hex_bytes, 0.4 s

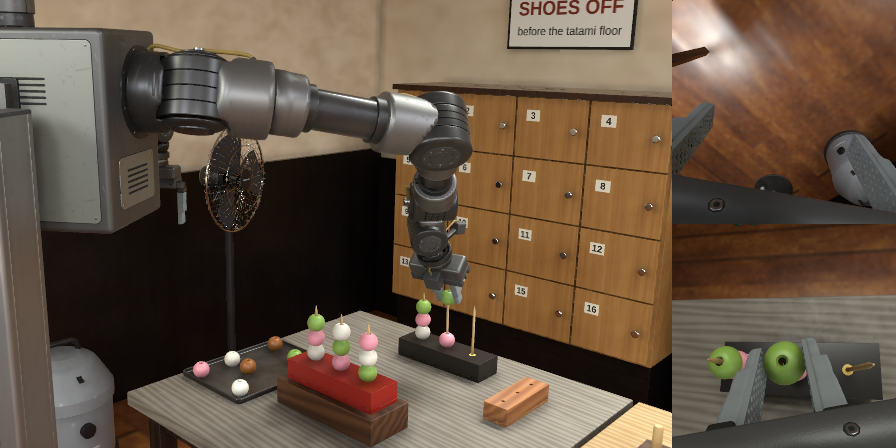R 243 503 1511, 31 80 52, 85 0 -52, 30. L -410 381 1692, 0 100 0, -99 0 15, 110. Camera 658, 0 23 97, 100 -1 0

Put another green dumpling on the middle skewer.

6B88029DD800800800CC5800800800800800800000
